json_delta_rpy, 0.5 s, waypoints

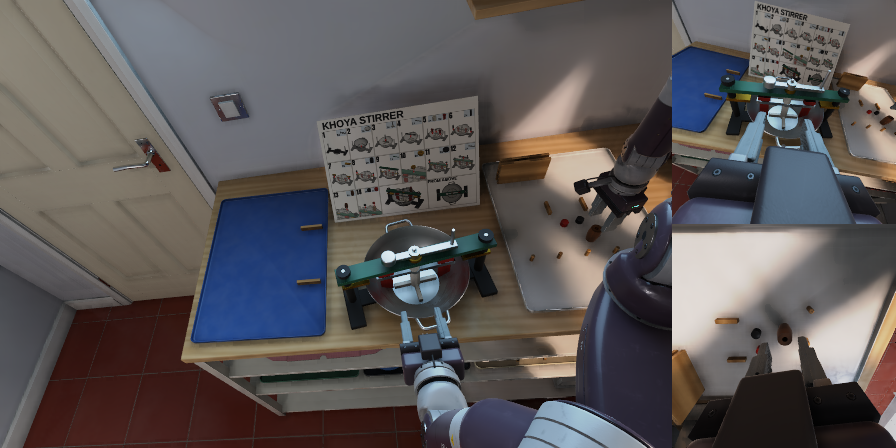R 11 -516 88, 0 1 -100, -44 90 1, 40. L 380 -131 229, 29 -87 -40, -95 -32 0, 51. Base. Camera 339 147 937, 29 -52 -80, -95 -26 -18

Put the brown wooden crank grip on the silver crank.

{"right": {"position": {"x": -0.1, "y": 2.1, "z": -57.6}, "rotation": {"roll": -0.2, "pitch": 0.1, "yaw": 0.0}}, "left": {"position": {"x": -0.1, "y": -0.2, "z": 0.0}}, "base": {"forward": 0.1, "left": 0.0, "turn_left": 0.0}}
